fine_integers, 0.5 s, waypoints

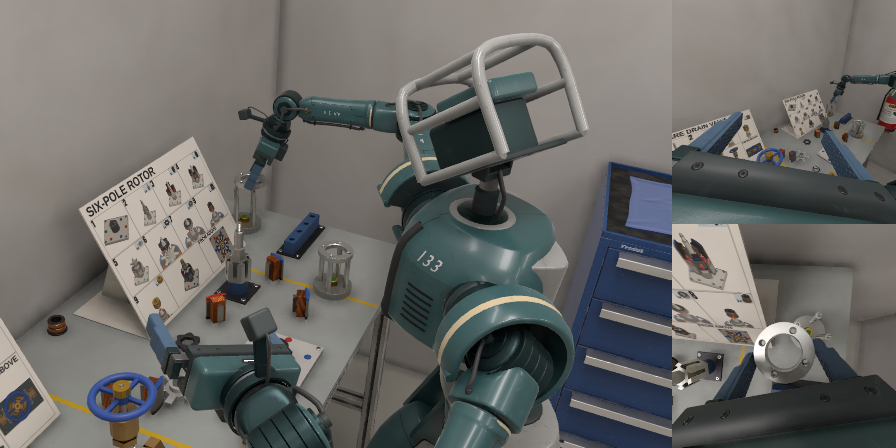R 347 -670 175, 37 -7 -93, -20 -98 0, 79. L 443 271 446, 36 -93 -7, -91 -33 -27, 110. Base. Camera 435 917 948, -17 -86 -49, -99 14 9
34678,-67048,17466,30318,-3028,5884,7891,44335,27145,44611,14291,-13066,16148,11000,0,0,0

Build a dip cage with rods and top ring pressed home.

33277,-72376,13932,30327,-2655,5833,6902,44328,27166,44621,14290,-13065,16150,11000,-11,-1,-1
